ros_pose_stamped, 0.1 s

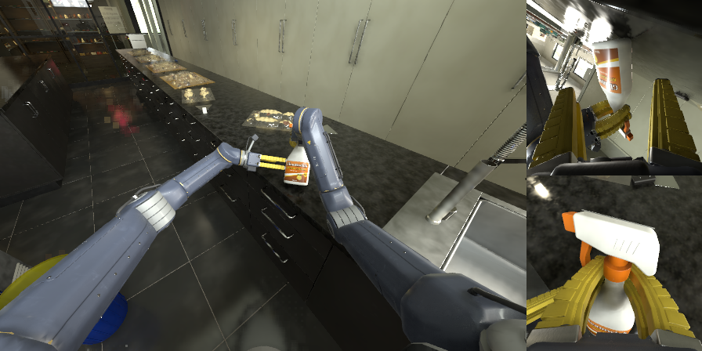R 802 -288 1066, 66 -19 -73, -29 -96 -1, 18. L 721 -183 1016, -4 -96 -26, 81 12 -58, 110. Camera 104 -13 1494, 75 -11 -65, -15 -99 0
right_pose: {position: {x: 0.8018, y: -0.2880, z: 1.0657}, orientation: {x: 0.919, y: -0.140, z: 0.364, w: 0.048}}
right_gripper: {position: 0.0176}
left_pose: {position: {x: 0.7214, y: -0.1828, z: 1.0163}, orientation: {x: 0.373, y: 0.702, z: -0.548, w: 0.260}}
left_gripper: {position: 0.1101}

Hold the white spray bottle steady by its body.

right_pose: {position: {x: 0.8013, y: -0.2880, z: 1.0668}, orientation: {x: 0.920, y: -0.140, z: 0.362, w: 0.049}}
right_gripper: {position: 0.0161}
left_pose: {position: {x: 0.7211, y: -0.1849, z: 1.0163}, orientation: {x: 0.374, y: 0.702, z: -0.548, w: 0.260}}
